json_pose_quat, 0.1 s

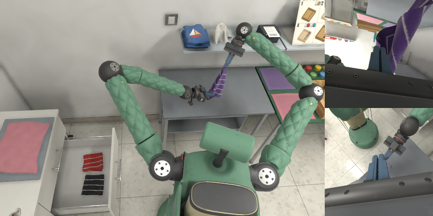R 670 -59 1178, -52 29 -80, 35 93 11, 2. L 656 -24 928, 34 -88 -32, 94 35 0, 2. Base. Camera -419 222 2120, 61 5 -79, 12 -99 3
{"right": {"position": [0.670, -0.059, 1.178], "rotation": [0.295, -0.153, -0.937, -0.108], "gripper": 0.002}, "left": {"position": [0.656, -0.024, 0.928], "rotation": [0.480, 0.464, 0.668, -0.329], "gripper": 0.002}, "base": [0.000, 0.000, 0.000]}

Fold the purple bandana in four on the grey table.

{"right": {"position": [0.672, -0.063, 1.179], "rotation": [0.277, -0.228, -0.925, -0.122], "gripper": 0.003}, "left": {"position": [0.653, -0.014, 0.933], "rotation": [0.464, 0.475, 0.673, -0.326], "gripper": 0.000}}
